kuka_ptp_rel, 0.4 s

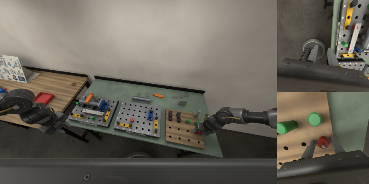R joints 66 63 -121 100 -39 -19 -48, 337 -467 50, 0 -1 -100, -19 -98 1, 54. L joints 88 78 -112 130 -71 -16 25, 310 449 227, 0 0 -100, 91 -42 0, 32. Torso joints 941. Base. Head 0 51. Camera 126 0 811, 63 0 -78, 0 -100 0

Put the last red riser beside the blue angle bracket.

R: PTP_REL {A1 0.07, A2 0.04, A3 0.01, A4 0.02, A5 -0.11, A6 0.10, A7 0.00}
R: GRIP(18.1)
L: PTP_REL {A1 0.01, A2 -0.03, A3 0.01, A4 0.04, A5 -0.04, A6 0.00, A7 0.07}
